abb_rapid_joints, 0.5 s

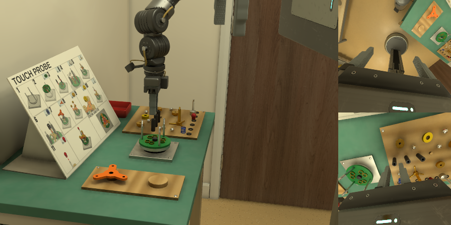R joints 79 61 -118 100 -53 -11 -35, 410 -456 75, 0 0 -100, -31 -95 0, 24. L joints 128 22 -96 132 -71 31 -156, 365 128 452, 0 0 -100, 0 -100 0, 110. Torso joints 929. Camera 638 967 592, -18 -92 -34, -98 18 3
T_ROB_R: MoveAbsJ [78.7,61.3,-118.0,100.3,-53.2,-11.5,-35.5], vmax, fine, tool0;
T_ROB_R: g_MoveTo 24.0;
T_ROB_L: MoveAbsJ [128.0,21.7,-96.4,132.5,-70.5,31.0,-155.7], vmax, fine, tool0;
T_ROB_L: g_MoveTo 110.0;
Set_torso [929.0];

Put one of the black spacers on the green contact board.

T_ROB_R: MoveAbsJ [74.4,59.2,-118.2,96.6,-49.1,-12.0,-37.2], vmax, fine, tool0;
